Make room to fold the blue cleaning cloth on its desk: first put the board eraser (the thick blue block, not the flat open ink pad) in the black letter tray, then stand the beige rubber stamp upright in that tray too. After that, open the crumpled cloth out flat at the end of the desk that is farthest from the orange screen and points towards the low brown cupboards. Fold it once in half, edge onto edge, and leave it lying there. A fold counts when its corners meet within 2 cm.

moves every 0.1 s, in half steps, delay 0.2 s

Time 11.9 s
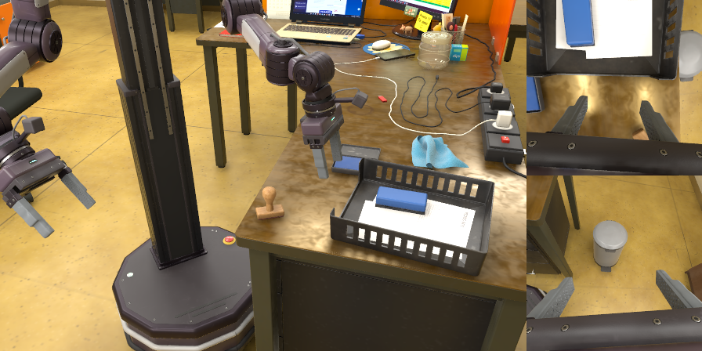C532 R413623418562572468475479405110e373569514 L532634470517598489445500416070e485570557

L435500494500538500500
L437502493500536500500
L437502493498536501500
L435502494499536503500
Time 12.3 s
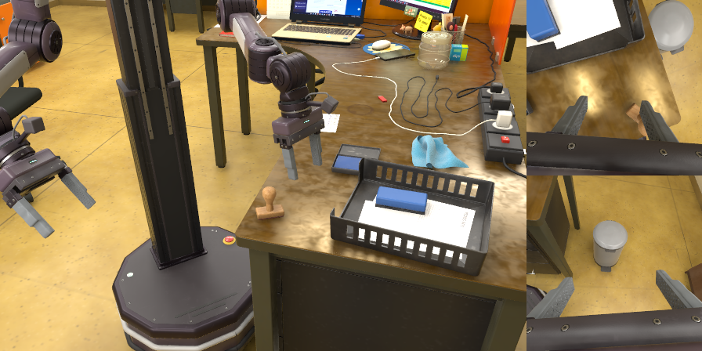C532 R413623418562572468475479405110e373569514 L517635468513598484424500435070e483570562

L436500496499536503500
L440500496500534500500
L462500498500522500500
hold
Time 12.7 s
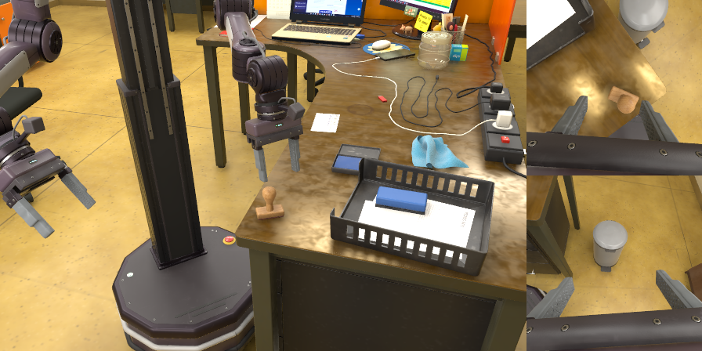C532 R413623417562572468475479405110e373569514 L503635466508598480409499458070e481570565

hold
hold
hold
hold
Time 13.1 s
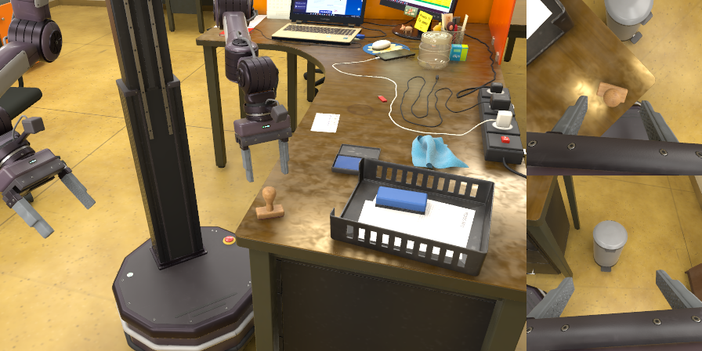C532 R413624417562572468475479405110e373569514 L500635466506598480407499464070e480570565

L500534506
L501568508
L500568506
L501550504
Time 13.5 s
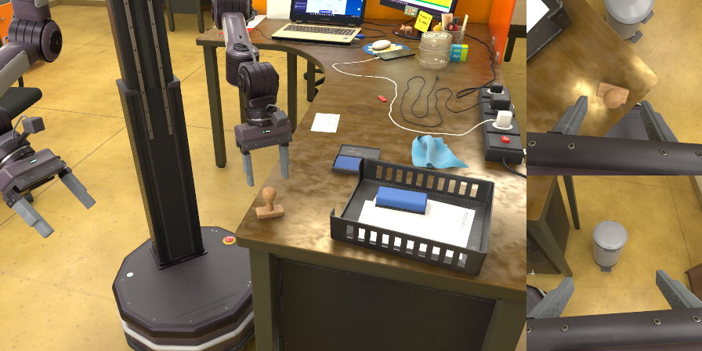C532 R413623418562572468475479405110e373569514 L500643467506598480407499464070e479570564

L501526504
L499506503
hold
hold
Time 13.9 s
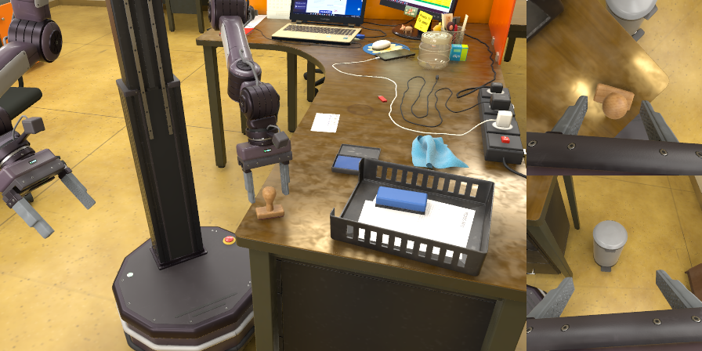C532 R413624417562572468475479405110e373569514 L500650467506598480407499464070e478570562

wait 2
L503500501
hold
L503498501
hold
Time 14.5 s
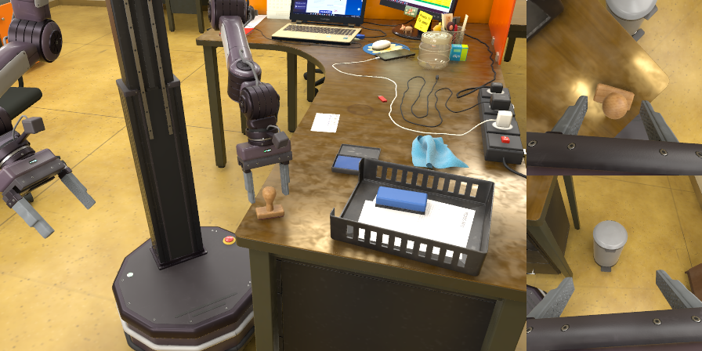C532 R413624417562572468475479405110e373569514 L500650467506598480407499464070e478570562

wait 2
L501500502500500500460
L501500502500500500460
L501500502500500500460
hold
L501498504500500500460
L501498504498500501460
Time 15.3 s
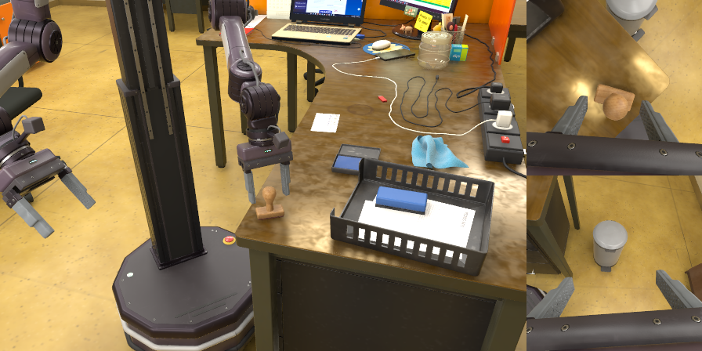C532 R413623417562572468475479405110e373569514 L500650467506598480407499464059e478570562

L499498503498500501463
L499500503500500500500
hold
hold
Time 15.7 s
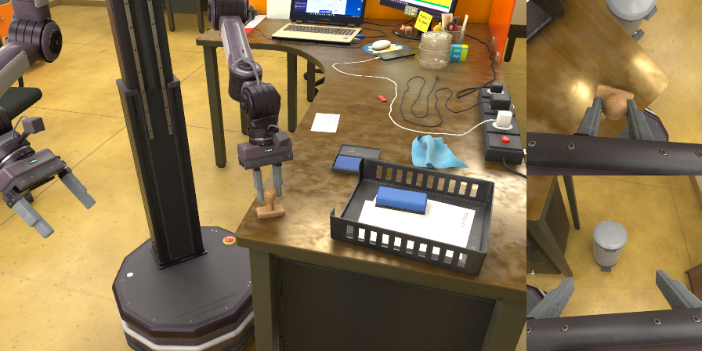C532 R413623417562572468475479405110e373569514 L500650467506598480407498464031e477570562

hold
hold
L503456501
L506414500
L522404496500498500500
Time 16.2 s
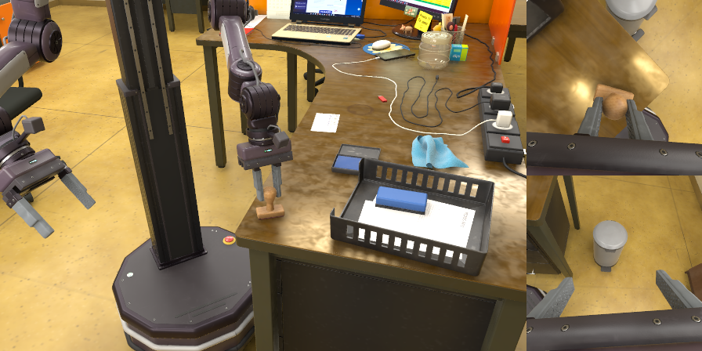C532 R413624417562572468475479405110e373569514 L500649467506598480407498464030e478570563

L544416491500494500500
L568442481500488500500
L587468476500484500500
L595488473500484500500
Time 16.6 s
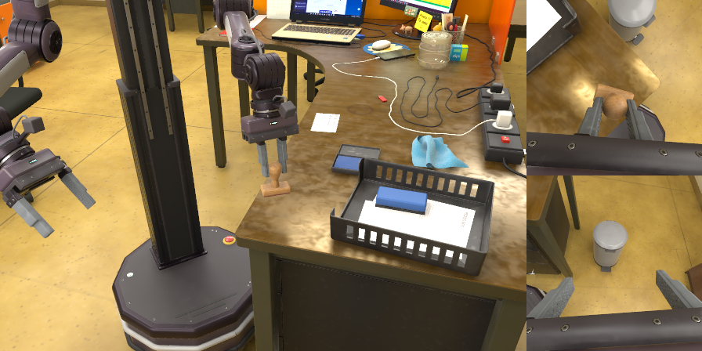C532 R413623418562572468475479405110e373569514 L507630465507598480408499461030e482570562

L597496474500484500500
L598498476500484500500
L598498476497484499500
L597498474497484499500
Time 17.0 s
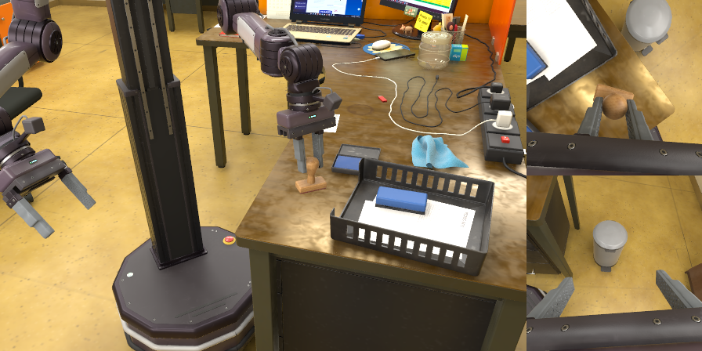C532 R413624417562572468475479405110e373569514 L528628459509598482414498450030e487569549

L597500474499482498500
L597500474500482500500
L596504476500484500500
L586524478499486498500
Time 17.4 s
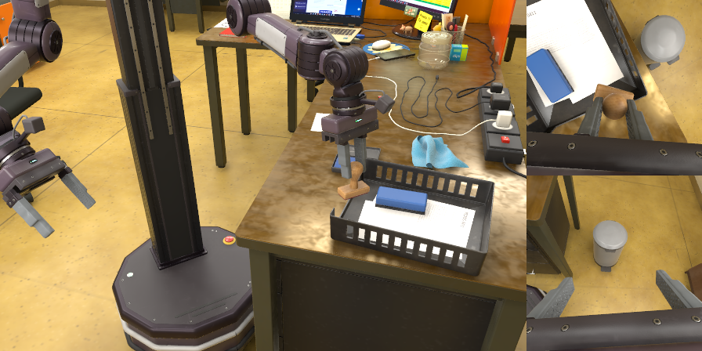C532 R413623418562572468475479405110e373569515 L550629453511598483421498439030e496565536

L571550482499488498500
L539572491
L513580499
L498564505
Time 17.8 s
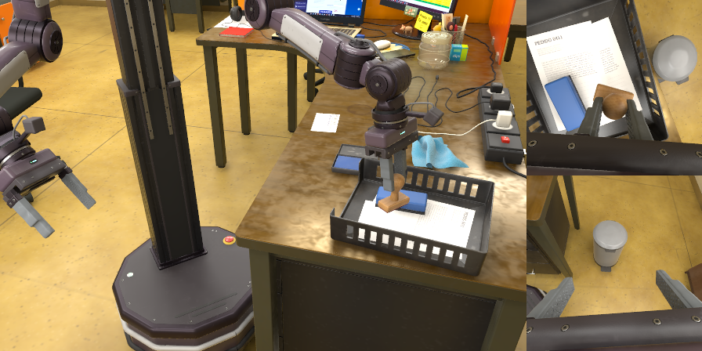C532 R413623417562572468475479405110e373569515 L567637448513598484427498432030e507557524

L496536506
L498514505
hold
hold
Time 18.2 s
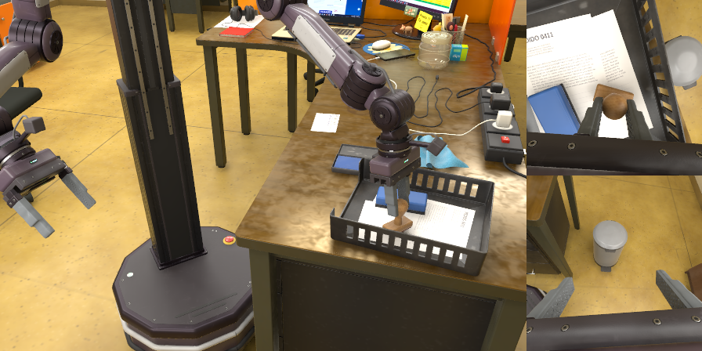C532 R413623418562572468475479405110e373569515 L567649448513598484427498432030e511553520

hold
hold
L497500503
hold
hold
L498500505
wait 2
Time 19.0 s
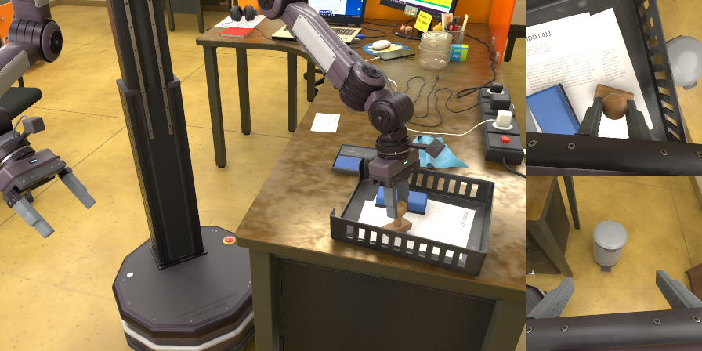C532 R413623418562572468475479405110e373569515 L567649448513598484427498432030e511553520

hold
L498500505500500500528
hold
hold
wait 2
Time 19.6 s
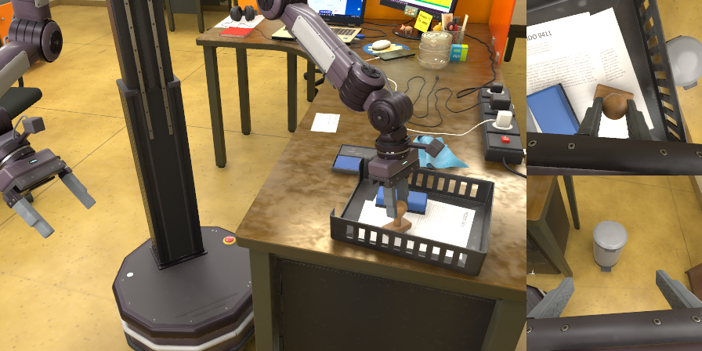C532 R413623418562572468475479405110e373569515 L567649448513598483427498432030e511553521

L499498503
hold
L499496503
hold
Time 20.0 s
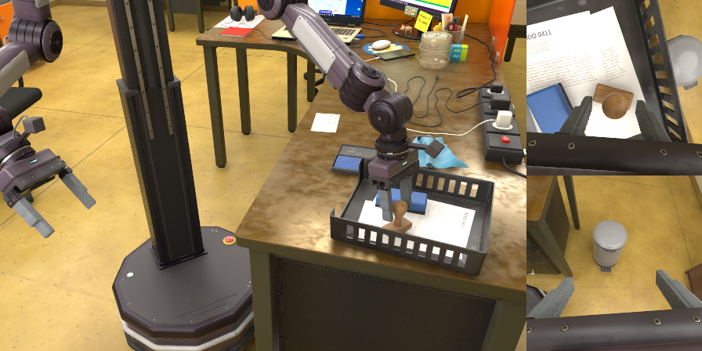C532 R413623418562572468475479405110e373569515 L567649448513598484427498432058e511553521

hold
hold
hold
L499496503
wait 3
L495464509
L491432514
